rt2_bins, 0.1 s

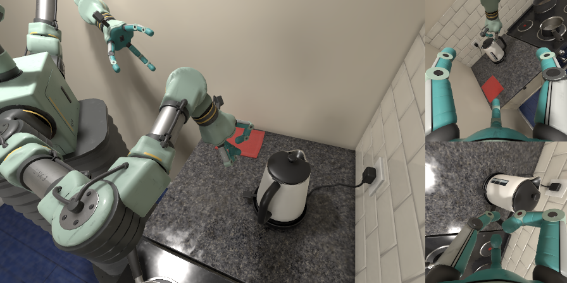R 536 -344 273, 44 -11 -89, 45 -83 33, 9, tips 0 0 147, 17 10 109, -16 9 108. L 369 1 444, 38 -82 -42, -91 -40 -4, 142, tips 0 82 147, 71 -41 147, -71 -41 147. Camera 359 -715 727, 20 68 -71, 93 -36 -8

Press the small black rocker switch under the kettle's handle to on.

0 129 128 115 128 128 128 238 128 128 128 128 128 128 128 128 128 128 128 128 128 128 128 0 128 128 128 128 128 128 128 128 128
